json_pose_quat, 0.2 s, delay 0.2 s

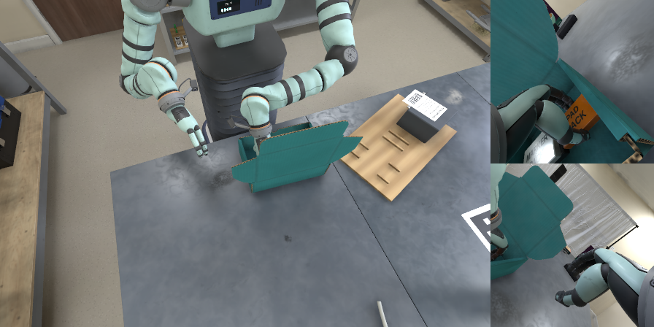R 444 -238 932, 46 8 -88, 87 17 47, 40, tips 12 13 104, 18 66 105, 3 65 105. L 470 -66 776, 0 8 -100, -100 8 1, 44, tips 12 -10 104, 17 -66 105, 3 -67 106. Base. Camera 811 -233 1483, -45 14 -88, 33 94 -2
{"right": {"position": [0.444, -0.238, 0.932], "rotation": [0.158, 0.617, 0.749, 0.184], "gripper": 0.040, "thumb": [0.012, 0.013, 0.104], "index": [0.018, 0.066, 0.105], "middle": [0.003, 0.065, 0.105]}, "left": {"position": [0.470, -0.066, 0.776], "rotation": [0.026, -0.678, 0.734, 0.028], "gripper": 0.044, "thumb": [0.012, -0.010, 0.104], "index": [0.017, -0.066, 0.105], "middle": [0.003, -0.067, 0.106]}, "base": [0.000, 0.000, 0.000]}

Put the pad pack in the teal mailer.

{"right": {"rotation": [0.159, 0.617, 0.749, 0.184], "gripper": 0.041, "middle": [0.004, 0.065, 0.105]}, "left": {"position": [0.469, -0.066, 0.779], "gripper": 0.029, "thumb": [0.013, -0.019, 0.104], "index": [0.017, -0.060, 0.105], "middle": [0.003, -0.063, 0.105]}}
